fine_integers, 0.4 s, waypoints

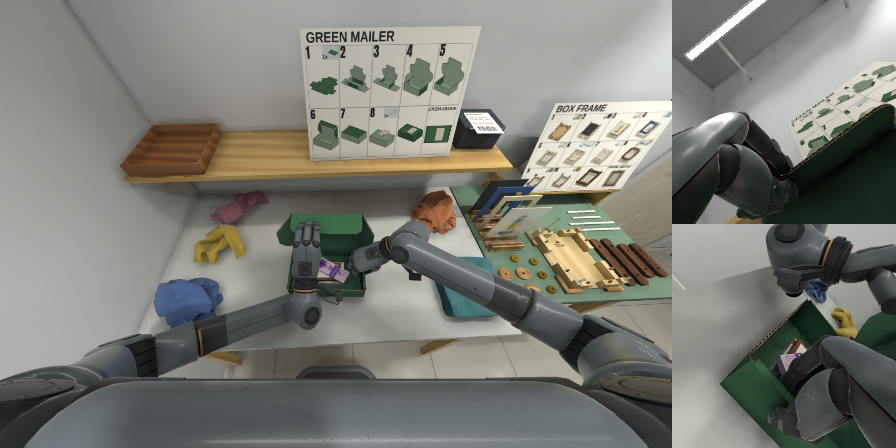R 429 -84 58, 14 2 -99, -12 99 0, 6, tips 17 35 124, 24 58 125, 6 56 124, -13 53 121. L 487 60 214, 100 -2 -6, -6 0 -100, 0, tips 16 -38 123, 24 -52 125, 6 -53 124, -13 -52 122. Base. Head 0 53. Camera 123 0 715, 60 0 -80, 0 -100 0
42862,-8419,5802,-1748,29966,122,556,1675,3479,12371,2445,5765,12474,560,5604,12424,-1314,5342,12113,48694,5973,21418,-12397,12657,-11923,0,1630,-3753,12308,2394,-5244,12509,560,-5298,12357,-1302,-5233,12209,0,0,0,-1,9256

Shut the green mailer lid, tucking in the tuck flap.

42907,-8437,5789,-1743,29974,125,0,1680,4132,12169,2444,5361,12373,560,5488,12350,-1309,5193,12025,48945,5969,20505,-12231,12474,-12037,518,1623,-3462,12284,2422,-5653,12553,560,-5758,12414,-1314,-5620,12242,8,0,-1,1,9256
